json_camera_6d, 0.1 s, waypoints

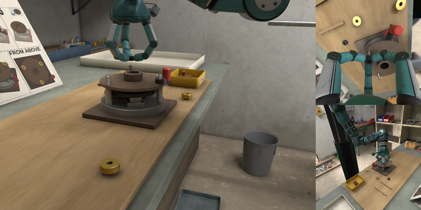R -68 -109 653, -2 94 33, 34 32 -88, 16, tips 0 -16 136, 15 8 136, -14 8 136. Base. Camera 237, 2 -94 -34
{"arm": {"position": [-0.068, -0.109, 0.653], "rotation": [0.941, -0.093, 0.325, 0.337, 0.322, -0.885], "gripper": 0.016, "thumb": [0.000, -0.016, 0.136], "index": [0.015, 0.008, 0.136], "middle": [-0.014, 0.008, 0.136]}, "base": [0.000, 0.000, 0.000]}

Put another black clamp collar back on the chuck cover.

{"arm": {"position": [-0.068, -0.100, 0.656], "rotation": [0.943, -0.094, 0.320, 0.333, 0.321, -0.887], "gripper": 0.001, "thumb": [0.000, -0.013, 0.134], "index": [0.010, 0.005, 0.133], "middle": [-0.010, 0.006, 0.133]}, "base": [0.000, 0.000, 0.000]}
